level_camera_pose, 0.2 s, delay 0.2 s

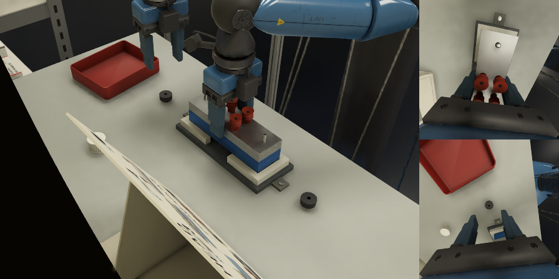R -88 501 800, 0 100 0, 86 0 50, 53. L 43 544 654, 0 100 1, 76 -1 65, 56. Base. Camera 608, 1 67 74, 100 -1 0
R478625450500600500586500550053 L511636413500600501576499565056 B500500500

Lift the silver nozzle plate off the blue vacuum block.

L511632413500600500576500565046
